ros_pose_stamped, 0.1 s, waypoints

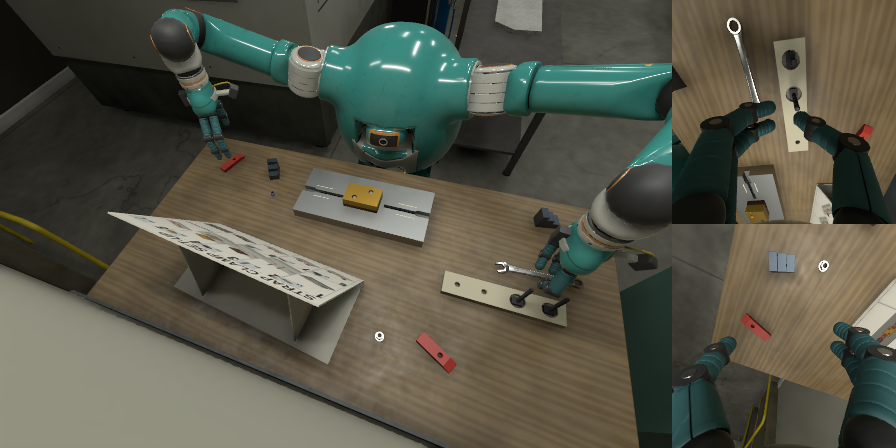R 337 -372 163, 0 0 -100, 88 47 0, 108, tips 0 -63 146, 12 61 147, -12 62 147. L 475 386 120, 0 -1 -100, 99 -17 0, 19, tips 0 19 144, 12 -17 145, -12 -17 145. Base. Camera 789 146 660, -48 -26 -84, -34 94 -9
right_pose: {position: {x: 0.3371, y: -0.3718, z: 0.1633}, orientation: {x: -0.516, y: -0.857, z: 0.000, w: 0.002}}
right_gripper: {position: 0.1076}
right_thumb: {thumb_x: 0.0000, thumb_y: -0.0631, thumb_z: 0.1456}
right_index: {index_x: 0.0115, index_y: 0.0615, index_z: 0.1467}
right_middle: {middle_x: -0.0115, middle_y: 0.0615, middle_z: 0.1466}
left_pose: {position: {x: 0.4755, y: 0.3856, z: 0.1202}, orientation: {x: 0.765, y: 0.644, z: -0.003, w: 0.002}}
left_gripper: {position: 0.0190}
left_thumb: {thumb_x: 0.0000, thumb_y: 0.0191, thumb_z: 0.1441}
left_index: {index_x: 0.0115, index_y: -0.0171, index_z: 0.1454}
left_middle: {middle_x: -0.0115, middle_y: -0.0169, middle_z: 0.1454}
base: {forward: 0.0000, left: 0.0000, turn_left: 0.000}

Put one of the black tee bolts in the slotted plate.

right_pose: {position: {x: 0.3364, y: -0.3726, z: 0.1633}, orientation: {x: -0.512, y: -0.859, z: 0.001, w: 0.001}}
right_gripper: {position: 0.1078}
right_thumb: {thumb_x: 0.0000, thumb_y: -0.0631, thumb_z: 0.1457}
right_index: {index_x: 0.0115, index_y: 0.0618, index_z: 0.1466}
right_middle: {middle_x: -0.0115, middle_y: 0.0618, middle_z: 0.1466}
left_pose: {position: {x: 0.4841, y: 0.4206, z: 0.1152}, orientation: {x: 0.724, y: 0.690, z: 0.001, w: 0.001}}
left_gripper: {position: 0.0226}
left_thumb: {thumb_x: 0.0000, thumb_y: 0.0207, thumb_z: 0.1451}
left_index: {index_x: 0.0115, index_y: -0.0201, index_z: 0.1464}
left_middle: {middle_x: -0.0115, middle_y: -0.0199, middle_z: 0.1464}
base: {forward: -0.0001, left: 0.0004, turn_left: 0.000}
